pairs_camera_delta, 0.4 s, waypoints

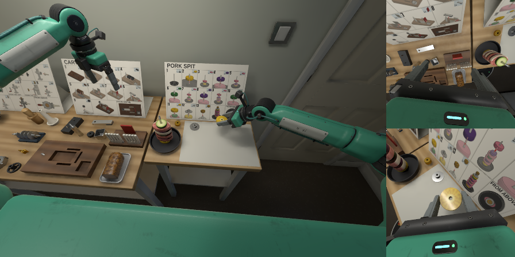R 146 -44 710, -59 14 79, 54 -66 52, 54. L -358 -183 575, 0 62 78, 91 32 -25, 110. Base. Head 5 52. Camera 622, 0 -62 -79

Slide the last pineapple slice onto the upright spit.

R: position x=-134 y=-29 z=-90 rotation rx=-0.2 ry=-11.3 rz=-14.2 grip=-6 | L: position x=-1 y=+0 z=+0 | base forward=+0 left=+0 turn_left=+0.0
